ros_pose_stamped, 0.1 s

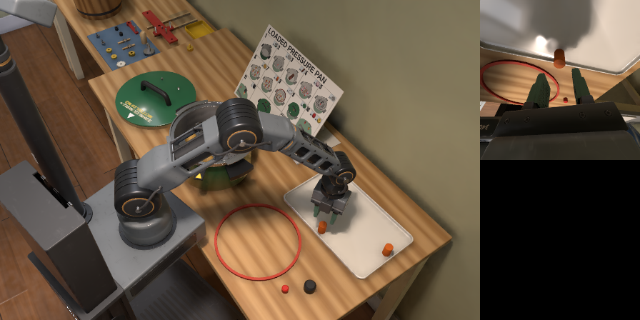R 452 -323 97, -12 -3 -99, 25 -97 0, 40. Base. Camera -262 -660 1254, 46 44 -77, 69 -73 0
pose: {position: {x: 0.4522, y: -0.3231, z: 0.0969}, orientation: {x: 0.990, y: 0.126, z: -0.062, w: 0.006}}
gripper: {position: 0.0401}
base: {forward: 0.0000, left: 0.0000, turn_left: 0.000}

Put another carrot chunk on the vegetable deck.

pose: {position: {x: 0.4521, y: -0.3244, z: 0.0768}, orientation: {x: 0.990, y: 0.124, z: -0.061, w: 0.010}}
